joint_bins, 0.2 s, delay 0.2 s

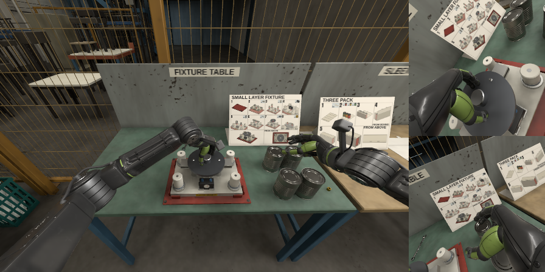R joints 27 79 -26 125 40 -47 117, 517 -306 236, 55 61 -57, 74 -67 0, 63, tips 15 8 124, 24 86 125, 7 86 125, -10 40 66, -21 39 60. L joints 67 16 -61 90 45 -79 30, 556 -12 141, 1 3 -100, -86 51 0, 60, tips 15 -9 124, 24 -83 125, 6 -85 125, -10 -42 59, -22 -41 53. Torso joints 439. Base. Camera 110 -2 583, 80 0 -60, 0 -100 0

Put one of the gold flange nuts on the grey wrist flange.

128 128 128 128 128 128 128 168 128 128 128 128 128 128 128 128 128 128 128 128 128 128 128 134 129 133 127 134 123 124 155 128 127 128 128 128 128 128 128 128 128 128 129 129 129 129 128 128 128 128
